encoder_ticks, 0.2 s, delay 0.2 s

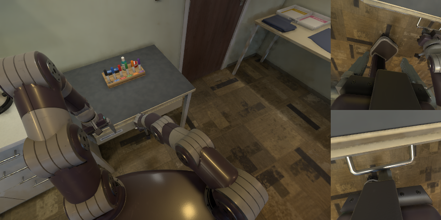R joints -40 87 21 31 -28 30 32, 520 129 705, 33 -3 -94, 49 -85 19, 0. L joints 26 30 15 116 12 27 -7, 348 305 934, -8 -14 -99, 50 -86 9, 92. Torso joints 750. Base. Head 0 54. Camera 15 2 1616, 58 0 -81, 0 -100 0
1592,3039,2286,2402,1727,2384,2413,0,2341,2389,2214,3372,2186,2355,1968,92,750,0,0,2048,2048,2667

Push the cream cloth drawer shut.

1595,3073,2250,2382,1745,2403,2390,0,2341,2389,2214,3372,2185,2355,1968,92,750,0,0,2048,2048,2667
